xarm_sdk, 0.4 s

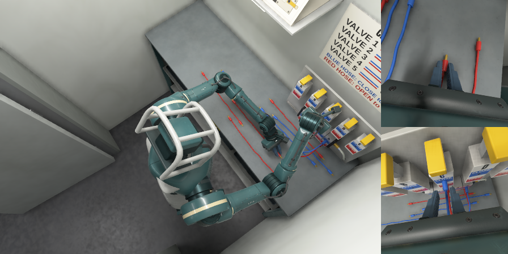R 647 -42 301, 58 15 -80, 25 -97 0, 24. L 493 -68 26, 15 -58 -80, -96 -27 2, 11. Base. Camera 104 -274 1393, 1 36 -93, 93 -34 -12
right.set_servo_cartesian([646.9, -41.9, 300.7, 179.6, -37.1, 14.8])
right.set_gripper_position(189)
left.set_servo_cartesian([492.9, -67.6, 26.3, 178.7, -36.9, -73.5])
left.set_gripper_position(89)
base.move(0.0, 0.0, 0.0)

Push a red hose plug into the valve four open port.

right.set_servo_cartesian([570.4, -44.6, 332.1, 180.8, -54.0, 20.9])
right.set_gripper_position(165)
left.set_servo_cartesian([503.8, -56.8, 46.3, 164.7, -44.5, -51.2])
left.set_gripper_position(2)
base.move(-0.1, 0.0, 0.0)
